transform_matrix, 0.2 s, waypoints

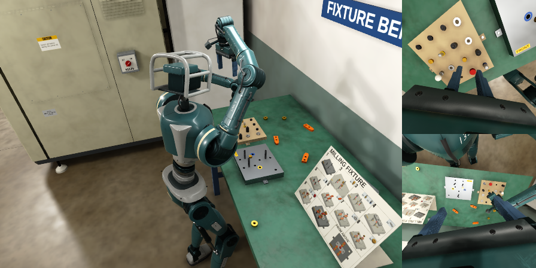R 286 36 557, 0 0 -100, 0 100 0, 110. L 442 184 163, 0 0 -100, -90 -44 0, 32. Base. Camera -402 -1025 1085, 35 74 -57, 86 -50 -11
right matrix: -1.000 0.000 0.000 0.286 0.000 1.000 0.001 0.036 0.000 0.001 -1.000 0.557; gripper: 0.110
left matrix: 0.441 -0.898 0.002 0.442 -0.898 -0.441 -0.005 0.184 0.005 0.000 -1.000 0.163; gripper: 0.032
base: 0.000 0.000 0.000

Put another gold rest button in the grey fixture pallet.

right matrix: -1.000 0.000 0.000 0.286 0.000 1.000 0.001 0.036 0.000 0.001 -1.000 0.558
left matrix: 0.432 -0.902 0.003 0.449 -0.902 -0.432 0.002 0.203 0.000 -0.003 -1.000 0.114
base: -0.001 0.000 0.000
